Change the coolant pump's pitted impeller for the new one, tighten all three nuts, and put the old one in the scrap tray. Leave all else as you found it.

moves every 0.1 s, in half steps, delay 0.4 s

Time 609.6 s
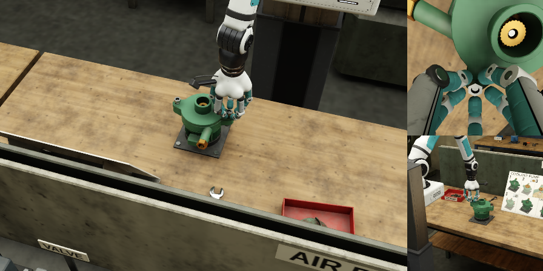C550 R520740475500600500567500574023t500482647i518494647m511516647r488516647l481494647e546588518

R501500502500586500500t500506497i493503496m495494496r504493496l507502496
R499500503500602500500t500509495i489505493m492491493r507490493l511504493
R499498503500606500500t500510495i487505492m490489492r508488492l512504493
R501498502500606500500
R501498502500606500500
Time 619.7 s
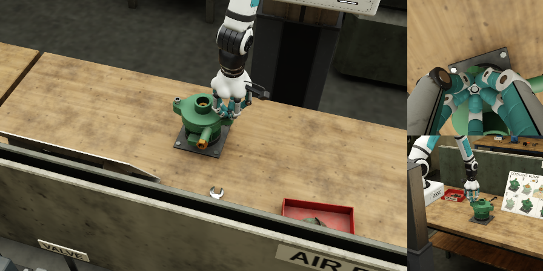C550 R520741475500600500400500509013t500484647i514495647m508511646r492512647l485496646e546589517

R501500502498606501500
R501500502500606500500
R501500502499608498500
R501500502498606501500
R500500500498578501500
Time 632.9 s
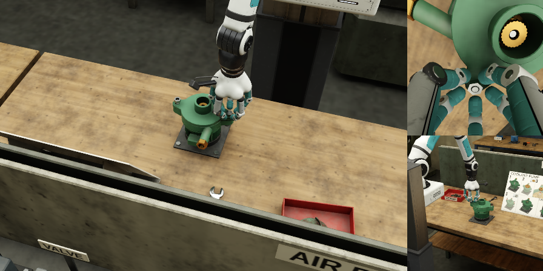C550 R520741475500600500567500575025t500478647i518494646m512516647r489516647l481494647e546589517

Rt500508496i491503495m493491495r506491493l510503494
Rt500508496i490503494m493490495r507490493l511504493
R498500501498502501500t500506497i490503494m494492495r507490493l512504493
R498500501498518501500t500504498i489504493m494492495r508489493l513504493
R498500501500542500500t500505498i488504492m494491494r508488492l514504492
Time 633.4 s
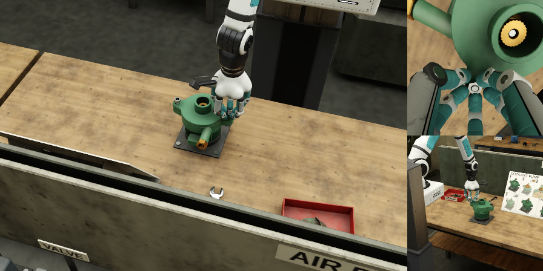C550 R520740475500600501567500574021t500479647i515495647m511515647r491512648l485495648e546589517

R498504501500552500500i487505492m493491494r509487491l515504491
R498506501500546500500t500506497i486505491m492490493r509486490l517504490
R498510501500540500500i485505491m491489492r510485489l518504489
R496514502500538500500t500507496i484506490m491488491r511484488l519504489
R496516502500538500500t500508496i483506490l519504489
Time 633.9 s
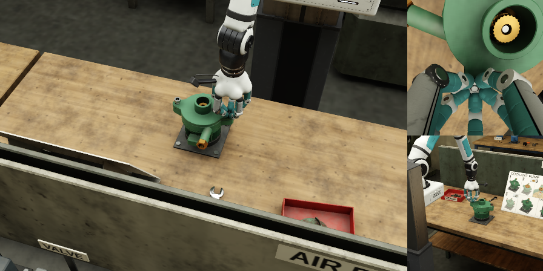C550 R520741475500600500577500563012t500484644i513495646m508510645r492511647l486496647e546589517

R496516502500540500500t500504498i488504493m493492494r507488492l514502492
R496516502500540500500t500500501i494503497m496497498r503493496l508499496
R496516502502538499500
R498516501502538499500
R498514501500540500500t500501499l509496497
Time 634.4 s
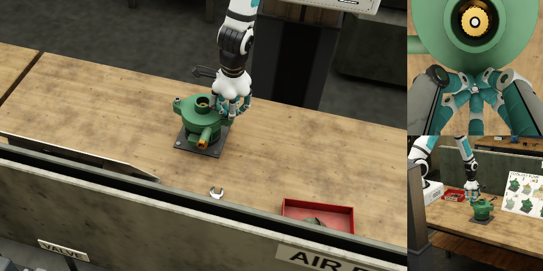C550 R520741475500600500595500530011t500485644i513495646m509509645r494512646l485499646e545589517

R498514501500540500500
R496514502502538499500
R496514502502538499500
R496514502500540500500t500502499i494507497m493497497r502490495l511494497
R496514502500540500500t500503498i493507496m492496496r502489494l512493496
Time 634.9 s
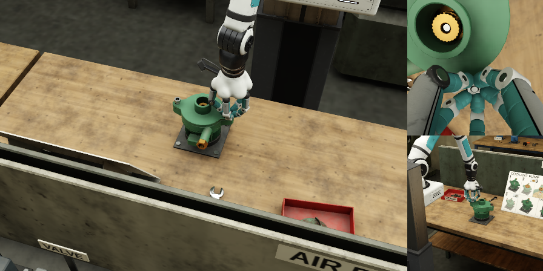C550 R520741475500600500600500495013t500484645i512492645m510509645r495513646l484503645e545589517

R496514502500540500500t500504498i492508495m491495495r503487493l513493495
R496514502500540500500i492509495r503486493l512494495
R496512502500538500500t500505497i491510494m490494494r503485492l513494494
R496512502500538500500t500506497i490510494m489494494r503484492l514494494
R496512502500540500500t500507497i489510493m488493493r503482491l514494494
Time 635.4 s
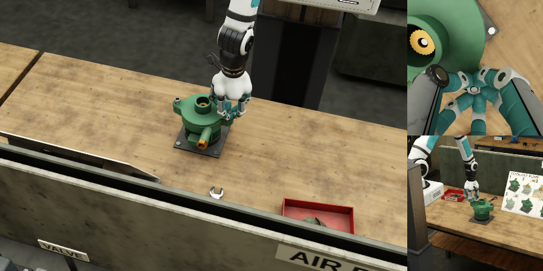C550 R520741475500600500592500461014t500484644i511490644m511508645r497514646l486505644e545589517

R497512504500540500500t500508496i488511492m487492492r503481490l515494493
R497512504500540500500t500509496i487512492m485492492l515493493
R497514504499540498500i487512491r501481490
R497512504499540498500i487512491m485493492
R497512504500540500500
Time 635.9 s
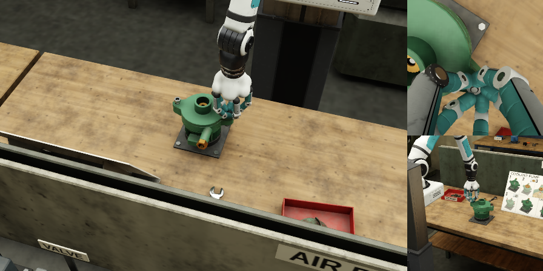C550 R520741475500600500573500432015t500484644i510489644m513506644r501515645l489507643e545589517

R496512502500540500500t500507496i489511493m487496494r498485494l510490497
R495512503500530500500t500504498i492509495m490500497r496488497l507489500
hold
Rt500505497i491509494m489499496r497487496l507489499
Rt500506497i490510493m489498495r497486494l508490498
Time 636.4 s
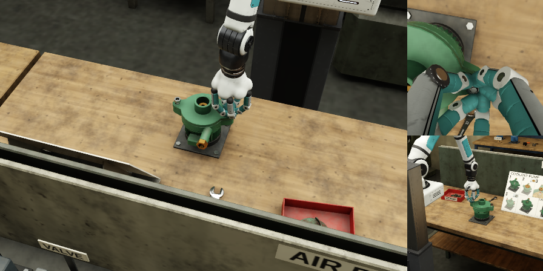C550 R520741475500600500545500411011t500485644i510490644m512503643r504512643l491509640e545589517

Ri489508493m490496495r500487494l508492498
R495508503t500503499i495505497m495498498r500494498l504497499
R495504503t500499500i500500501m500500501r500500501l500500501
R495496503i501500500m500501500r499500500l499500500
R497490504t500499500r498500500
R497488504t500499500i500500499m499501499l499499500
R497488504t500498500i502500500m500503500r496501500l498497501
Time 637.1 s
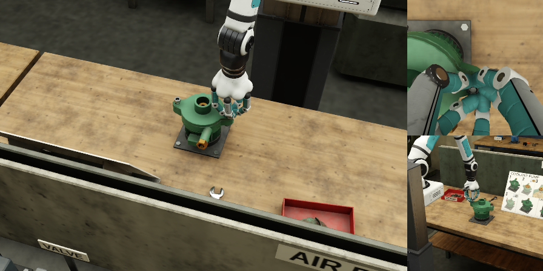C550 R520741475500600500533500406012t500484644i510490644m512503643r504513643l492510640e546589517

R499492503t500495501i507501501m502509502r490504502l491494503
R501496502i507501501m503509502r489505502l491489504
Rt500497501i506503501m500510502r489503502l492489504
Rt500499501i504502501m499507502r492501502l496491503
Rr495500501l497495502
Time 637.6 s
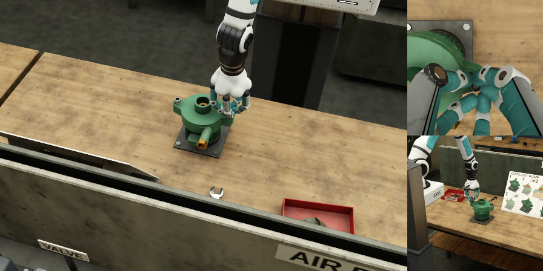C550 R519739475500600500533500406016t500482645i513489645m514505643r503515644l489508641e546588519

R499502503m499502501
R499508503i501501500
R498510501r499500500
R500508500l500499500
R501504502
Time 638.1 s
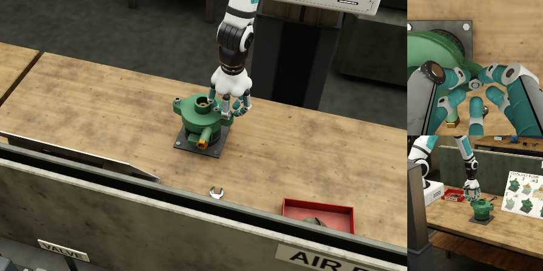C550 R520739475500600500533500406028t500477646i520492646m514517646r488518646l480495646e546587519

hold
hold
hold
hold
R502500504
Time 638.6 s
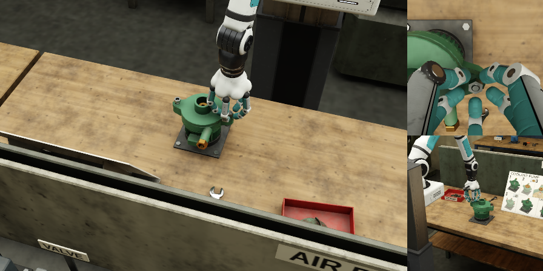C550 R520741475500600500533500406029t500478646i521493646m513518647r487518646l479493646e546589518

Rl499500500
hold
Rt500499501
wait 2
R499502503t500503500i497501500m498497500r502497500l503501500
R499502503500502500500t500505500i496501500m497496500r503496500l504501500
Ri496501500m497496500r503496500l504501500
Rt500505500i495501500m497496500r503496500l504501500
Rt500504500i495501500m497496500r503496500l504501500
Rt500504500i495502500r500499500l504501500
R502502504499502498500t500499500i495502500m500500499l504502500
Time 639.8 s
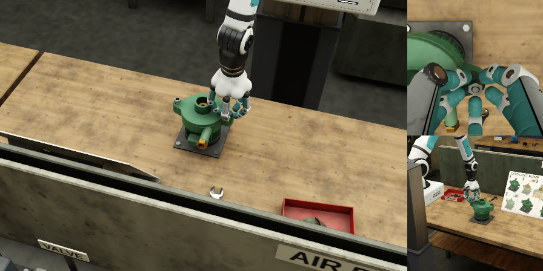C550 R520741475500600500532500405024t500481646i519494647m512516647r488516647l480494646e546589518

Rt500499500i500500499r500500499l505502500
Rt500507496i491503494m493490494r507491494l509503495
Rt500517490i477508484m484479485r515480485l521507485
Rt500524484i467511474m478471474r520472475l531510474
R501502502500502500500t500524484i467511473m478472472r521473474l532511473
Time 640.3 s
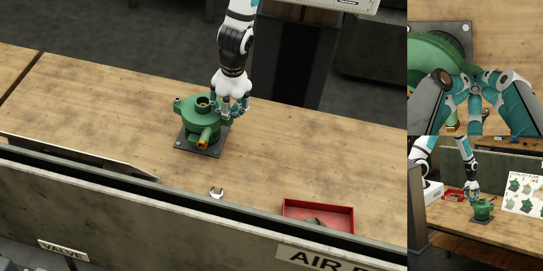C550 R520740475500600500531500405017t500485647i514495648m510513648r490514647l485495647e546589518

R501510502500510500500t500518487i472511476m480475475r518476476l528510476
R501514502500524500500t500519486i471511475m480475473r519475475l529511475
R501518502500532500500
R502522504500534500500
R502524504502536499500
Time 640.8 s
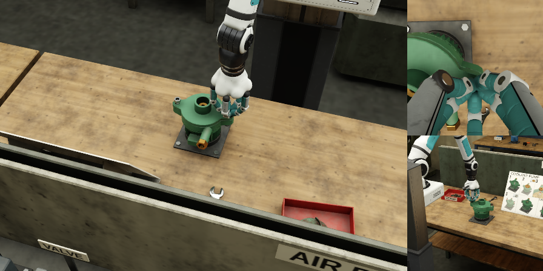C550 R520740475500600500531500405005t500491643i509495644m508508645r493509644l489496645e546588518

R501524502502536499500
R501524502500536500500
R502524504500536500500
R502524504500536500500
R501524502502536499500
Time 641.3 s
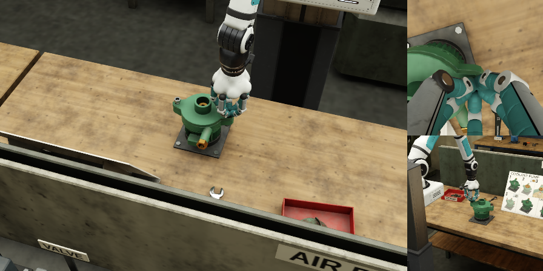C550 R520740475500600500504500400005t500491643i510495645m508508645r493509644l489496645e546589518

R502524504501536497500l529510475
R502524504499536498500
R502524504500536500500
R502526504502536499500
R504524503502536499500
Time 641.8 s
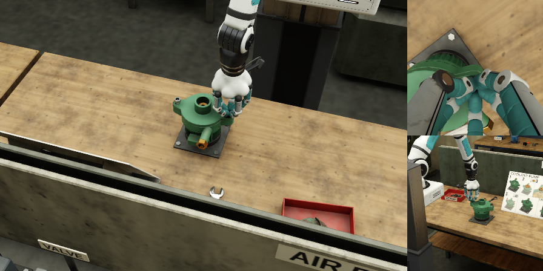C550 R520740475499600500471500404005t500491644i510494645m509507645r494509644l489496645e546589518

R502524504502538499500
R502524504502538499500
R504526503500536500500i470514474l529507476
R504526503500536500500
R504524503502538499500
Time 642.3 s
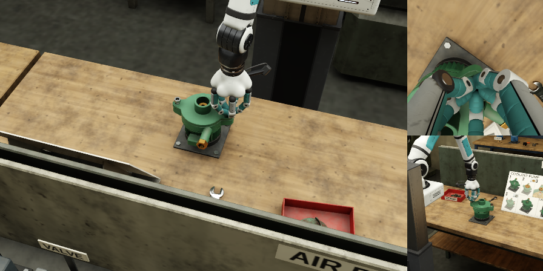C550 R520740475500600499442499418006t500491644i510493645m510507645r495510644l489498644e546589518

R503524501502528499500
R503524501502514499500
hold
Rm475478474
R503524501i470514474m476477474r514474476
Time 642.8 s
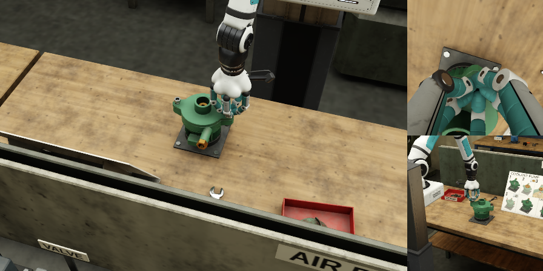C550 R520740475500600499419499441007t500491644i510491645m512505645r498511644l489500644e546588518

R503520501t500516488i474513478m478480478r512477480l525504480
R503516501t500504496i488508490m487493490r503489492l511500492
R503508501t500491502i505502500m498507500r493504501l495495501
R504500503t500487503i511500502m502513502r490508503l490493503
R502494504i511500503m504512503r489509504l489492504
R499490503m503510503r492506503
